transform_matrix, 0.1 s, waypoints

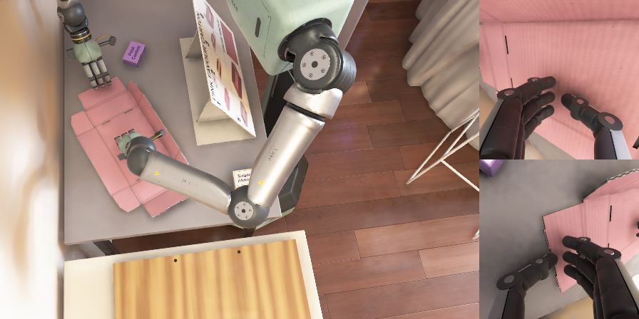R 490 -266 20, -1 53 -85, -1 85 53, 5, tips 0 -11 143, 23 13 147, 0 12 146, -23 13 146. L 490 0 23, 6 -50 -87, -10 86 -50, 7, tips 0 12 143, 23 -13 147, 0 -13 147, -23 -13 146. Base. Camera 534 605 1285, -24 -31 -92, -89 45 8
right matrix: -1.000 -0.010 -0.009 0.490 -0.013 0.848 0.530 -0.266 0.002 0.530 -0.848 0.020; gripper: 0.005; thumb: 0.000 -0.011 0.143; index: 0.023 0.013 0.147; middle: 0.000 0.012 0.146; ring: -0.023 0.013 0.146
left matrix: -0.993 -0.096 0.065 0.490 -0.115 0.860 -0.497 0.000 -0.008 -0.502 -0.865 0.023; gripper: 0.007; thumb: 0.000 0.012 0.143; index: 0.023 -0.013 0.147; middle: 0.000 -0.013 0.147; ring: -0.023 -0.013 0.146
base: 0.000 0.000 0.000

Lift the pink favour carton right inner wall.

right matrix: -1.000 -0.011 -0.015 0.489 -0.017 0.845 0.534 -0.257 0.007 0.534 -0.845 0.016; gripper: 0.013; thumb: 0.000 -0.019 0.147; index: 0.023 0.014 0.146; middle: 0.000 0.013 0.147
left matrix: -0.993 -0.099 0.061 0.490 -0.117 0.863 -0.492 0.003 -0.004 -0.496 -0.868 0.013; gripper: 0.028; thumb: 0.000 0.034 0.149; ring: -0.023 -0.014 0.146
